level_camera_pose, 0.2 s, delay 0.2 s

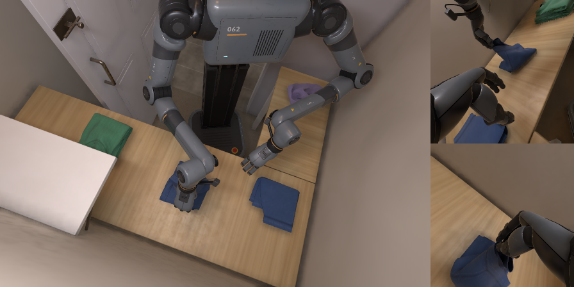R -21 931 96, 9 97 22, -32 24 -92, 0, tips 16 39 123, 24 53 125, 6 55 125, -13 49 121. L 232 942 259, -2 100 2, 76 0 65, 59, tips 17 -9 124, 27 -84 125, 6 -85 125, -16 -85 121. Base. Camera 1887, 8 94 33, 100 -8 0
R495733274509597522468524408000t500500500i500500500m500500500r500500500 L558735315498600502576500565059t500500500i500500500m500500500r500500500 B500500500

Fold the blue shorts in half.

R491741265513596526461529413000t503519493i499489496m500494498
